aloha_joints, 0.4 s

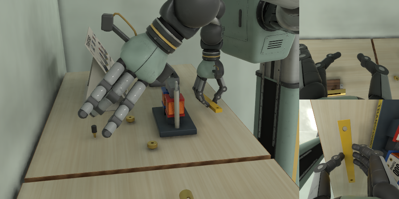R joints 116 -10 -103 124 -62 10 -126, 269 86 65, 3 0 -100, 98 -17 3, 19, tips 0 -20 144, 23 15 146, 0 16 146, -23 17 146. L joints 114 54 -104 43 -62 28 159, 753 543 295, 67 -26 -70, -36 -93 1, 41, tips 0 30 144, 23 -101 130, 0 -29 146, -23 -102 130. Torso joints 707. Base. Camera 880 1139 517, -33 -88 -34, -93 36 -5
[1.987, 0.938, -1.813, 0.750, -1.078, 0.489, 2.768, 0.33, 0.000, 0.030, 0.144, 0.023, -0.101, 0.130, 0.000, -0.029, 0.146, -0.023, -0.102, 0.130, 2.029, -0.181, -1.805, 2.166, -1.078, 0.171, -2.199, 0.15, 0.000, -0.020, 0.144, 0.023, 0.015, 0.146, 0.000, 0.016, 0.146, -0.023, 0.017, 0.146, 0.707, 0.000, 0.000, 0.000]

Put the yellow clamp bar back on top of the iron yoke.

[1.987, 0.940, -1.811, 0.753, -1.078, 0.487, 2.769, 0.33, 0.000, 0.030, 0.144, 0.023, -0.103, 0.129, 0.000, -0.029, 0.146, -0.023, -0.102, 0.130, 2.108, -0.119, -1.715, 2.153, -1.121, 0.301, -2.214, 0.03, 0.000, -0.002, 0.137, 0.023, 0.005, 0.142, 0.000, 0.006, 0.143, -0.023, 0.006, 0.143, 0.707, 0.000, 0.000, 0.000]
